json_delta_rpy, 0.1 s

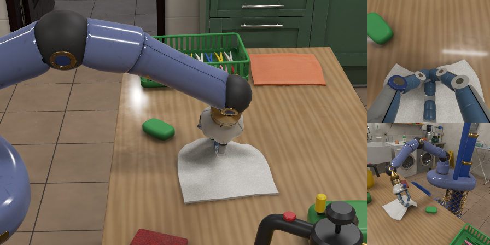R 331 541 55, -48 42 -77, 86 40 -32, 1, tips 0 -6 147, 6 3 146, -9 8 145. Camera 1063 -342 785, -59 62 -52, 73 68 0

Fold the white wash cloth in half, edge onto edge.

{"arm": {"position": {"x": 2.9, "y": -2.0, "z": 2.4}, "rotation": {"roll": 2.0, "pitch": 2.0, "yaw": -0.2}, "grip": 0.21}}
